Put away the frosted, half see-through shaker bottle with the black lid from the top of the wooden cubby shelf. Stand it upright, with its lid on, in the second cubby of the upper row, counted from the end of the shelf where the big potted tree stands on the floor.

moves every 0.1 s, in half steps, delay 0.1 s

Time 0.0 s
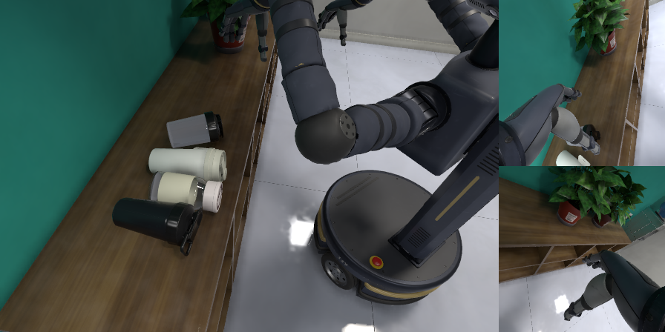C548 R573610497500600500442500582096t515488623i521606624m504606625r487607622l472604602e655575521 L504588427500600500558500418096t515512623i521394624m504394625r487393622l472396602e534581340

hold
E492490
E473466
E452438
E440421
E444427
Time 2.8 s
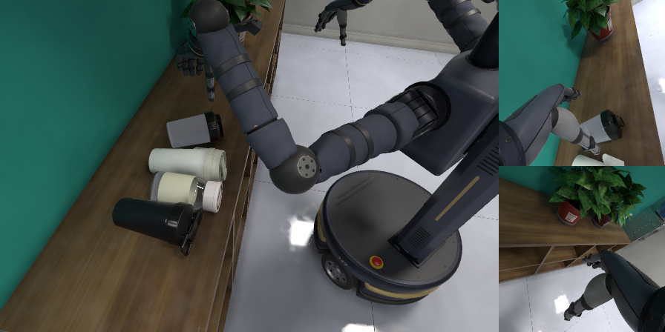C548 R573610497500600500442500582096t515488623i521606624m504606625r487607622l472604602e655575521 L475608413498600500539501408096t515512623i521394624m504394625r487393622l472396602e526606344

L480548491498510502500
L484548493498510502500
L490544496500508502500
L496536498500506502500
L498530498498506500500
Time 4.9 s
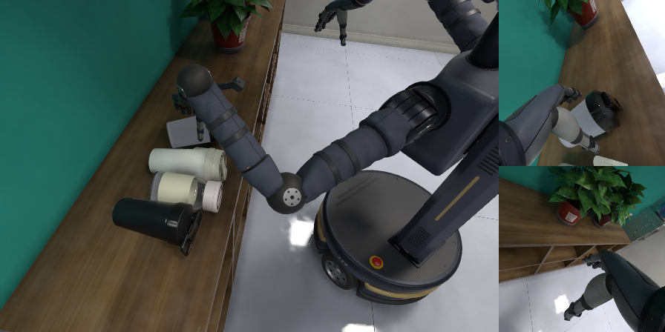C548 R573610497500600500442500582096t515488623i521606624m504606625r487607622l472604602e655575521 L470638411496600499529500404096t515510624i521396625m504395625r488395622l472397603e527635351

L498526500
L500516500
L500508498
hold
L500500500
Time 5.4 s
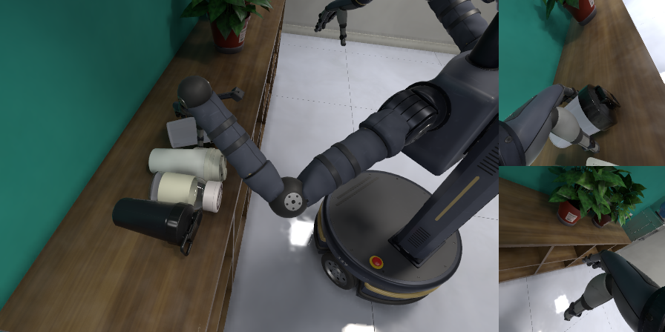C548 R573610497500600500442500582096t515488623i521606624m504606625r487607622l472604602e655575521 L469644411496600499529500404096t515510624i521396625m504395625r488395622l472397603e529640352

Lt500493501i500506501m500504500r500504500l500501501
Lm500505500r500505500l500502501
Lt500494500i500506500m500505500r500505500l500503502
Lt500496500i500504500m500505500r500505500l500504502
Lt500496500i500504500m500505500r500505500l500504502
Lt500495500i500504500m500505500r500505500
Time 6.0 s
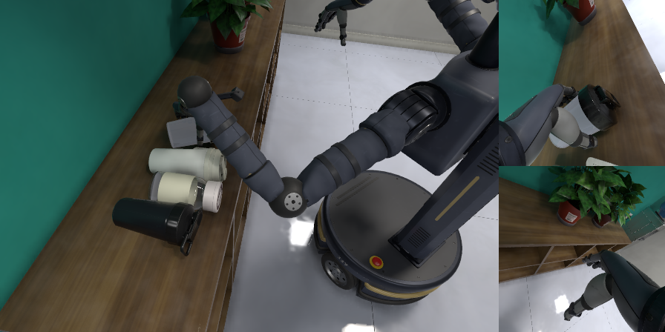C548 R573610497500600500442500582096t515488623i521606624m504606625r487607622l472604602e655575521 L469644411496600499529500404083t515502624i521404626m504403625r488402622l472402605e529640352

Lt500495500i500504500m500505500r500505500
Lt500495500i500504500m500505500r500505500l500504502
Lt500495500i500504500m500505500r500505500
Lt499500500i500504500m500505500r500505500l500504502
Lt499499500i500499500m500501500r500501500l501505501
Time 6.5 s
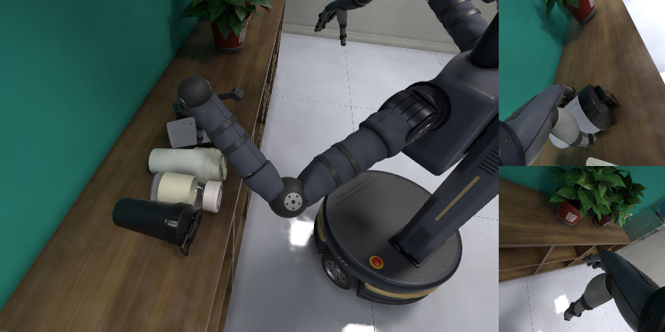C548 R573610497500600500442500582096t515488623i521606624m504606625r487607622l472604602e655575521 L469644411496600499529500404072t516497624i521410626m504410625r488409621l472407608e529640352

Lt500486500i500505500m500502500r500501500
Lt501472498i500511500m500504500r500503500l500502500
Lt502465496i500516500m500508500r500504500l499498499
Lt500467496m500508499r500505500
Lt500466495i500519499m500511499
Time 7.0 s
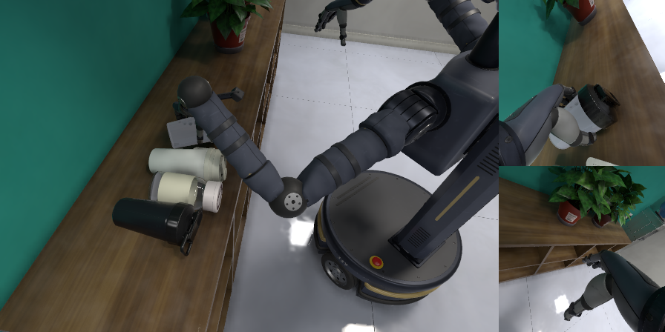C548 R573610497500600500442500582096t515488623i521606624m504606625r487607622l472604602e655575521 L469644411496600498529500404068t517494624i521411626m504410626r487410621l473413610e529640352

Lt499467495
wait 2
L500492500
L500484500
L500476500
L500468500
L502462500t498467495m501510499r501505500
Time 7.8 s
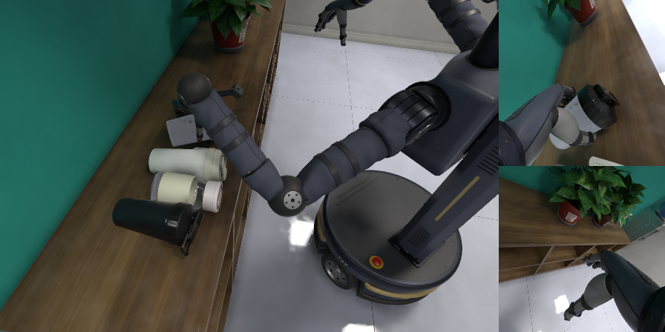C548 R573610497500600500442500582096t515488623i521606624m504606625r487607622l472604602e655575521 L469641411496600499529500404068t517494625i521411625m504411625r487410621l473413610e528638351

L504460500
L502462500
L500464500
L500472500
L500482500
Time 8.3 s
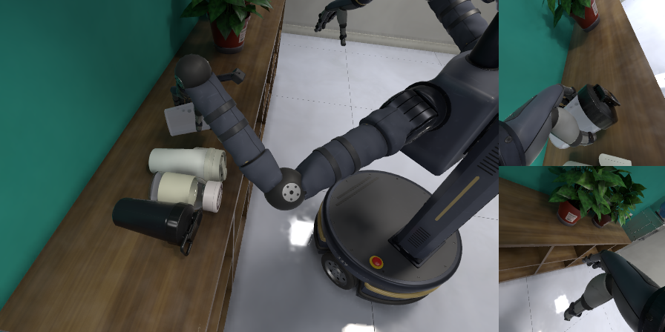C548 R573610497500600500442500582096t515488623i521606624m504606625r487607622l472604602e655575521 L470631411496600498529500404068t516494624i521411626m504411625r488410621l473413610e525630351

L500492500
L500496500
Lt498466495l500499500
hold
L500498500502500500500
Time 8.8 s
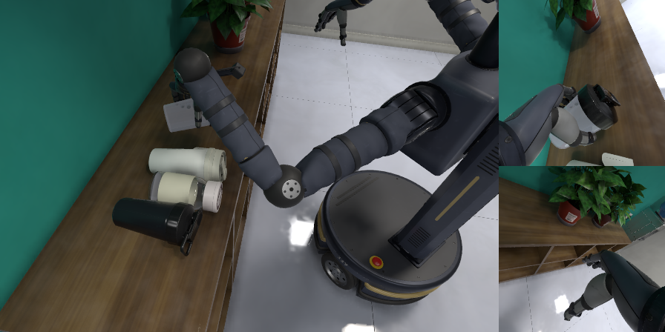C548 R573610497500600500442500582096t515488623i521606624m504606625r487607622l472604602e655575521 L469629411496600498529500404068t516494624i521411626m504411625r488410621l473412610e525628351

L500494498506498502500
L498488494512494505500
L498484492514492507500
L500482490516492507500
L502480490516492507500
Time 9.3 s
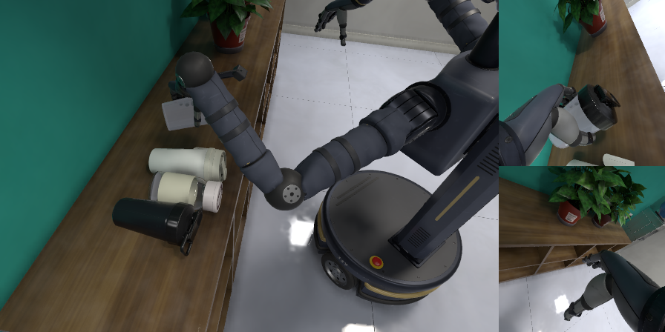C548 R573610497500600500442500582096t515488623i521606624m504606625r487607622l472604602e655575521 L469626410493600506532508406068t515494624i521411626m504411625r488410621l473411609e526633351

L503480488518490507500
L503478486520490509500
L503478486522490509500
L505478484522490509500
L509476482522490507500
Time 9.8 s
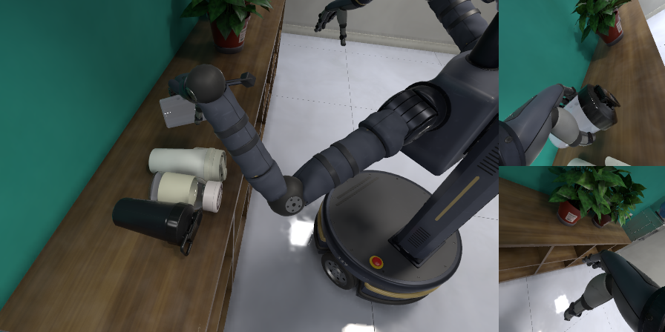C548 R573610497500600500442500582096t515488623i521606624m504606625r487607622l472604602e655575521 L469621407484596523539528412068t515494624i521411626m504411625r488410621l473411609e529642354

L513476479522490507500
L517478475524490509500
L519480473526490509500
L521480473526490507500t501467495i499518499
L523478471526490507500
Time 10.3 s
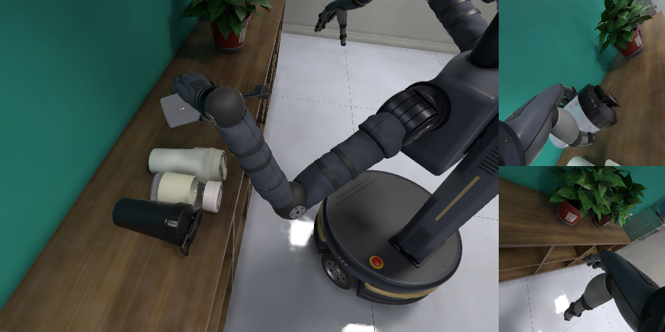C548 R573610497500600500442500582096t515488623i521606624m504606625r487607622l472604602e655575521 L472614402473587542544550425068t515494624i521411626m504411625r488410621l473411609e533652358

L527480469526490507500
L532482467526490507500
L536484466526490505500
L538488464526490505500
L538490464526490505500
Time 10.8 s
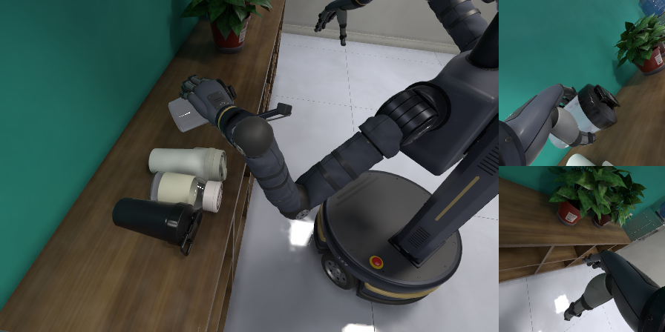C548 R573610497500600500442500582096t515488623i521606624m504606625r487607622l472604602e655575521 L480609393462572559547569445068t515494624i521411625m504411625r488410621l473411609e538662364

L540494464526492503500
L540496464526492503500
L542498462526492503500
L546500460526492501500
L546504460524492501500
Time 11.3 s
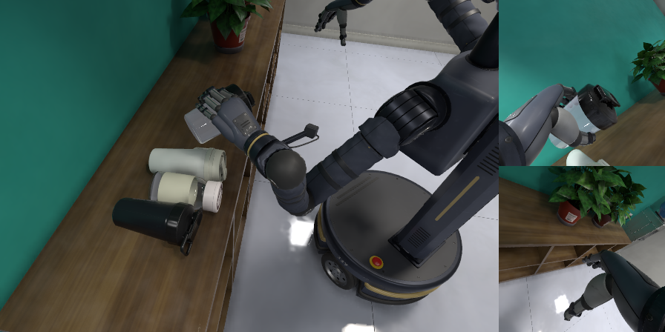C548 R573610497500600500442500582096t515488623i521606624m504606625r487607622l472604602e655575521 L491607383454553571547582469068t515494624i521411625m504411625r488410621l473411609e543670372

L546508462524494499500
L546510466524494497500
L546514468524494497500e533526512
L544520468524494497500e548532504
L542524468522494495500
